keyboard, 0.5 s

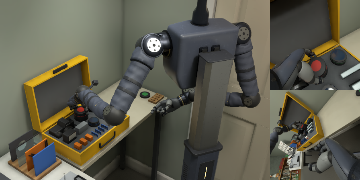R 149 1131 1602, -61 9 -79, -67 47 57, 35, tips 15 12 124, 15 81 125, 7 44 74, -10 41 66, -21 39 59. L -263 1159 1650, 19 96 21, 78 -1 -63, 78, tips 15 0 124, 24 -93 125, 6 -93 125, -10 -42 56, -22 -42 51. Base. Camera 1290, 1 53 85, 100 -3 0

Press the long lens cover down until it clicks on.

L> z8 thumb 0 2 0 index 0 -2 0 middle 0 -2 0 ring 0 2 6 little 1 3 7
